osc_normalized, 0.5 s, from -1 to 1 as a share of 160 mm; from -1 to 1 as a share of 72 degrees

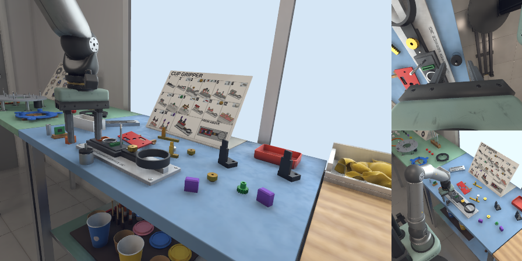R 372 162 74, 0 0 -100, -99 16 0, 52. Base. Camera 116 -368 246, 79 56 -25, 59 -80 8

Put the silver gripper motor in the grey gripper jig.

[0.001, 0.002, -0.248, 0.000, 0.000, 0.000, 0.05, 0.000, 0.000, 0.000]
